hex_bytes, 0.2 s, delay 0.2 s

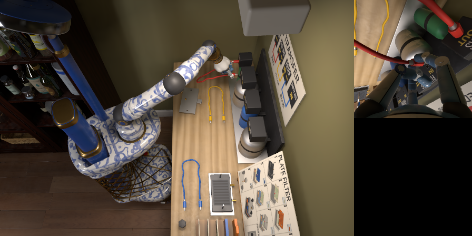R 213 1174 952, 50 87 -1, 87 -50 -1, 22, tips 0 28 101, 13 4 142, -14 5 142. Base. Camera 2154, -6 86 50, 100 7 0

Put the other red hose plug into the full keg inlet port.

7E8849826800800800F40800800800800800800800800800800800800
